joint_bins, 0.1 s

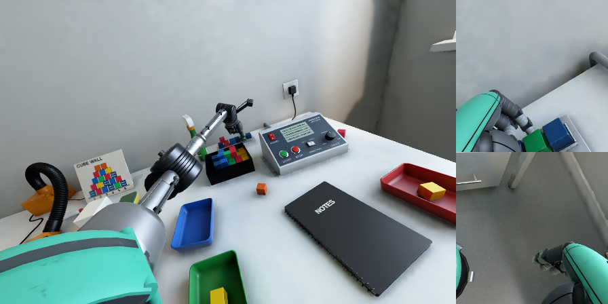R joints 51 109 -111 140 -17 -32 97, 168 -341 517, -33 0 -94, 94 0 -33, 96, tips 15 -12 123, 21 106 124, 4 106 125, -13 107 122, -28 104 102. L joints 98 49 -53 35 45 -59 44, 733 616 774, 18 -7 -98, -57 -82 -5, 9, tips 17 -30 124, 16 -64 124, 7 -44 63, -10 -43 56, -22 -42 51. Torso joints 78. Base. Head 48 15. Camera 232 69 1117, 50 72 -48, 69 -67 -28

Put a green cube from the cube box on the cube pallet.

128 128 128 128 128 128 128 255 128 128 128 128 128 128 128 128 128 128 128 128 128 128 128 128 128 128 129 128 128 128 29 128 129 128 128 128 128 128 128 128 128 128 128 128 128 128 128 128 128 128 128 128
